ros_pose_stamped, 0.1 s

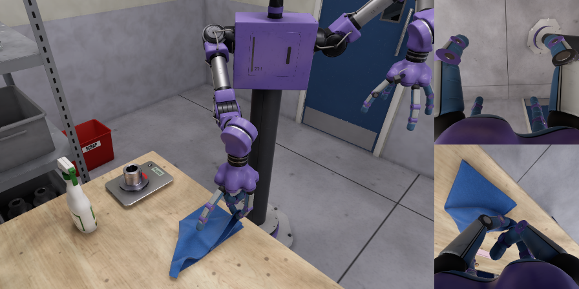R 749 -155 81, 13 -1 -99, 72 68 9, 1, tips 0 -4 175, -25 0 113, 0 16 179, -140 0 160. L 444 406 299, 0 0 -100, 0 -100 0, 195, tips 0 110 179, 110 0 179, 0 -110 179, -110 0 179. Camera 1447 -177 816, -82 -4 -57, -5 100 0
right_pose: {position: {x: 0.7487, y: -0.1550, z: 0.0812}, orientation: {x: 0.397, y: 0.915, z: 0.023, w: 0.064}}
right_gripper: {position: 0.0008}
right_thumb: {thumb_x: 0.0000, thumb_y: -0.0041, thumb_z: 0.1753}
right_index: {index_x: -0.0253, index_y: 0.0000, index_z: 0.1131}
right_middle: {middle_x: 0.0002, middle_y: 0.0163, middle_z: 0.1795}
right_ring: {ring_x: -0.1404, ring_y: 0.0000, ring_z: 0.1604}
left_pose: {position: {x: 0.4442, y: 0.4058, z: 0.2992}, orientation: {x: 1.000, y: 0.000, z: 0.000, w: 0.001}}
left_gripper: {position: 0.1954}
left_thumb: {thumb_x: 0.0000, thumb_y: 0.1098, thumb_z: 0.1788}
left_index: {index_x: 0.1099, index_y: 0.0000, index_z: 0.1788}
left_middle: {middle_x: 0.0000, middle_y: -0.1099, middle_z: 0.1788}
left_ring: {ring_x: -0.1099, ring_y: 0.0000, ring_z: 0.1788}

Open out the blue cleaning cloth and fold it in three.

right_pose: {position: {x: 0.7473, y: -0.1797, z: 0.1214}, orientation: {x: 0.381, y: 0.917, z: 0.026, w: 0.113}}
right_gripper: {position: 0.0000}
right_thumb: {thumb_x: 0.0000, thumb_y: 0.0025, thumb_z: 0.1709}
right_index: {index_x: -0.0254, index_y: 0.0000, index_z: 0.1128}
right_middle: {middle_x: 0.0002, middle_y: 0.0044, middle_z: 0.1734}
left_pose: {position: {x: 0.4440, y: 0.4056, z: 0.2994}, orientation: {x: 1.000, y: 0.000, z: 0.000, w: 0.000}}
